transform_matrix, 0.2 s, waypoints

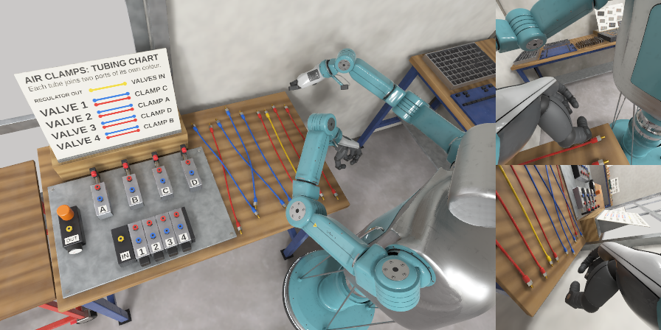R 696 -229 171, 46 -19 -87, 33 94 -4, 11, tips 17 29 106, 17 66 108, 6 43 74. L 336 -86 171, -47 17 -87, 28 96 4, 11, tips 17 -29 107, 18 -66 107, 6 -44 75. Base. Camera 260 646 1125, 28 -43 -86, -70 -71 12
right matrix: -0.828 0.327 0.455 0.696 0.267 0.944 -0.193 -0.229 -0.493 -0.038 -0.869 0.171; gripper: 0.011; thumb: 0.017 0.029 0.106; index: 0.017 0.066 0.108; middle: 0.006 0.043 0.074
left matrix: -0.836 0.283 -0.470 0.336 0.228 0.958 0.172 -0.086 0.499 0.036 -0.866 0.171; gripper: 0.011; thumb: 0.017 -0.029 0.107; index: 0.018 -0.066 0.107; middle: 0.006 -0.044 0.075
base: 0.000 0.000 0.000

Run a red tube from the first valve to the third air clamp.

right matrix: -0.828 0.328 0.455 0.696 0.268 0.944 -0.193 -0.229 -0.492 -0.038 -0.870 0.151; middle: 0.006 0.043 0.075
left matrix: -0.835 0.283 -0.471 0.336 0.228 0.959 0.171 -0.086 0.500 0.035 -0.865 0.151; gripper: 0.012; thumb: 0.017 -0.028 0.106; middle: 0.006 -0.043 0.075
